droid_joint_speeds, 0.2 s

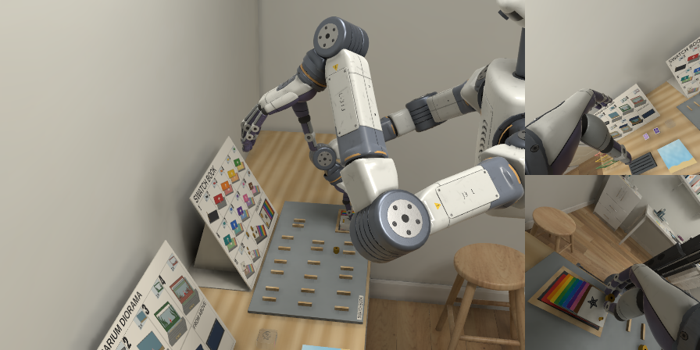R joints 40 52 -63 76 78 -105 -159, 403 -402 54, 0 0 -100, -100 0 0, 10, tips 15 33 125, 24 57 125, 6 59 126, -10 42 60, -22 40 55. L joints 81 45 -36 111 65 -115 45, 519 247 548, 0 0 -100, -100 0 0, 96, tips 15 12 123, 21 -106 124, 4 -106 125, -13 -107 122, -28 -104 102. Torso joints 831. Base. Camera 329 1364 1015, 18 -89 -42, -98 -19 -2

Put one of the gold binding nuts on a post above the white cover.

[0.00, 0.00, 0.00, 0.00, 0.00, 0.00, 0.00, 0.87, 0.000, -0.023, 0.003, 0.003, 0.021, 0.004, 0.000, 0.019, 0.003, 0.000, 0.000, 0.000, 0.000, 0.000, 0.000, 0.00, 0.00, 0.00, 0.00, 0.00, 0.00, 0.00, 0.00, 0.000, 0.000, 0.000, 0.000, 0.000, 0.000, 0.000, 0.000, 0.000, 0.000, 0.000, 0.000, 0.000, 0.000, 0.000, 0.000, 0.000, 0.000, 0.00]
